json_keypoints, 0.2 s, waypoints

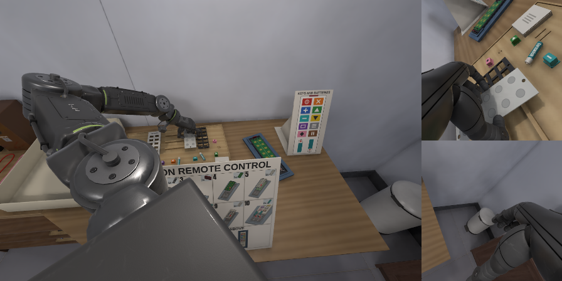R 505 -160 380, 0 0 -100, 100 0 0, 81, tips 13 -10 103, 18 89 104, 3 89 105, -11 90 102, -24 88 86. L 323 517 40, 0 0 -100, -88 48 0, 28, tips 13 -12 91, 13 -68 92, 5 -37 54, -8 -34 49, -18 -34 44. Base. Head 53 49. Camera 98 63 600, 39 52 -76, 80 -61 0
{"right": {"points": [504.8, -159.9, 500.0, 454.3, -160.0, 380.0, 554.9, -160.1, 379.9], "thumb": [12.5, -10.3, 103.3], "index": [17.8, 89.0, 104.3], "middle": [3.3, 89.5, 105.3], "ring": [-10.6, 89.9, 102.2], "little": [-23.7, 87.8, 85.8]}, "left": {"points": [323.2, 516.4, 159.7, 302.0, 528.0, 39.8, 343.7, 505.1, 39.6], "thumb": [13.2, -12.5, 91.0], "index": [13.1, -68.5, 92.0], "middle": [5.3, -36.8, 54.1], "ring": [-8.3, -34.2, 48.8], "little": [-18.0, -33.7, 44.0]}, "base": [0.0, 0.0, 0.000], "head": [0.920, 0.861]}

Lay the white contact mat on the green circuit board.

{"right": {"points": [505.0, -159.9, 499.8, 454.6, -159.8, 379.8, 555.2, -160.0, 379.8]}, "left": {"points": [351.6, 485.7, 166.7, 336.8, 494.0, 46.7, 366.1, 478.0, 46.6], "thumb": [13.5, -17.7, 89.8], "index": [14.1, -60.1, 90.3], "middle": [5.3, -37.8, 53.1], "ring": [-8.4, -34.5, 48.5], "little": [-17.8, -34.0, 43.7]}, "base": [0.1, 0.3, 0.001]}
